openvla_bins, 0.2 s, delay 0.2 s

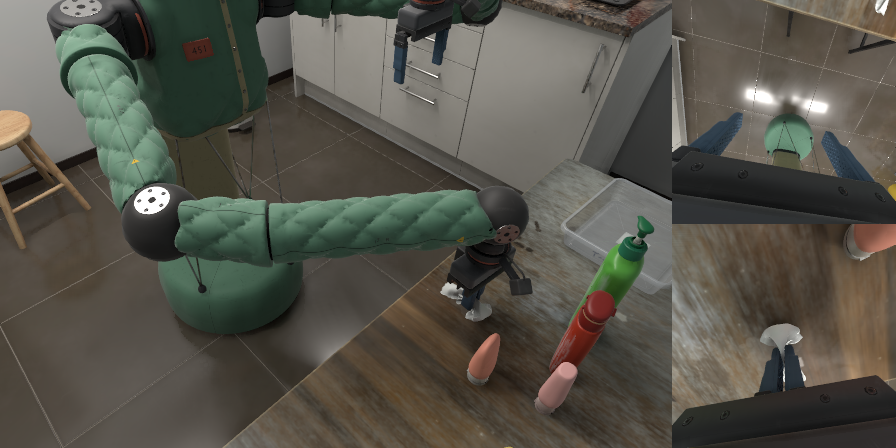R 242 138 852, 0 72 69, -79 42 -44, 5. L 167 -315 949, 0 72 69, -72 48 -50, 110. Camera 1461, 0 -72 -69

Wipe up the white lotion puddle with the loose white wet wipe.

123 132 124 128 128 128 7 128 128 128 128 128 128 255
